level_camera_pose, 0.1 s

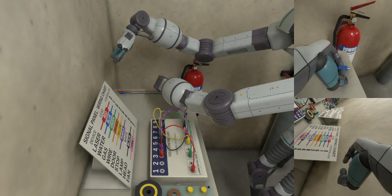R -174 428 965, -57 82 -8, -16 -21 -96, 8, tips 24 38 133, 26 79 135, 9 55 93. L 227 760 1135, 63 78 -2, -3 0 -100, 2, tips 24 -42 133, 27 -74 136, 9 -54 93. Base. Camera 761, -2 56 83, 100 3 0
R456607491443582492484479404008t500500500i500500500m500500500 L557690534563578498497500400002t500500500i500500500m500500500 B500500500

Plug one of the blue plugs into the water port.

R456607491443582492484479404009t500499500i499500500 L557690534563578498497500400000t500494497i501507496m500500496
